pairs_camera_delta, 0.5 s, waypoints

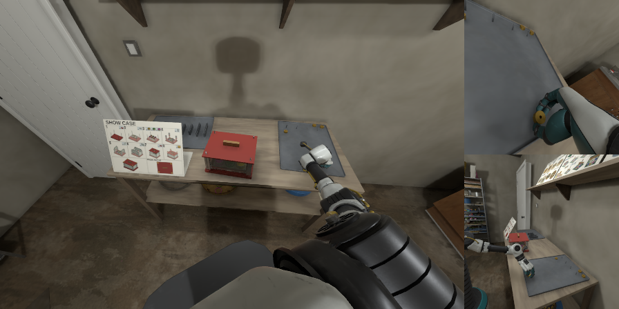R 483 76 898, 1 67 74, 82 -43 38, 23, tips 15 30 124, 24 68 125, 6 68 125, -10 41 58, -22 41 53. Base. Camera 736, 0 -67 -74

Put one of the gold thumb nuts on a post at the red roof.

position x=-12 y=-27 z=-30 rotation rx=+0.0 ry=-1.9 rz=-2.1 grip=-16 thumb thumb_x=+1 thumb_y=+6 thumb_z=-1 index index_x=-1 index_y=-5 index_z=-1 middle middle_x=+0 middle_y=-3 middle_z=-1 ring ring_x=+0 ring_y=+2 ring_z=-1 little little_x=+0 little_y=+0 little_z=+0 | base forward=+0 left=+0 turn_left=+0.0
